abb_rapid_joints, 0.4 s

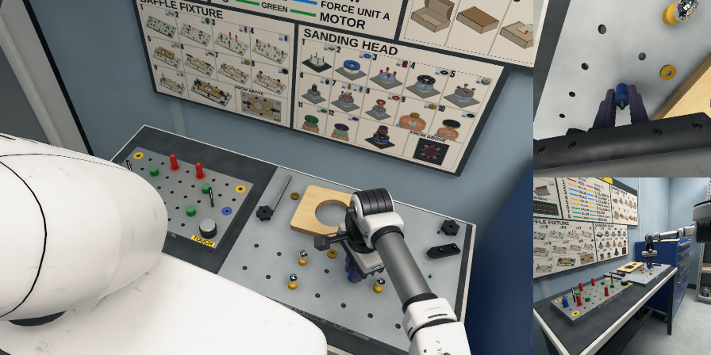R joints 87 93 -95 120 -90 85 -102, 611 -190 54, -1 0 -100, 71 71 -1, 19. Torso joints 554. Base. Camera 98 -208 887, 62 27 -74, 39 -92 0
MoveAbsJ [87.0,92.7,-95.0,120.5,-90.0,84.7,-101.7], vmax, fine, tool0;
g_MoveTo 19.2;
Set_torso [554.5];
Set_base [0.0,0.0,0.0];

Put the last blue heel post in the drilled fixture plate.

MoveAbsJ [83.7,96.8,-88.3,122.2,-83.3,87.8,-96.7], vmax, fine, tool0;
g_MoveTo 8.2;
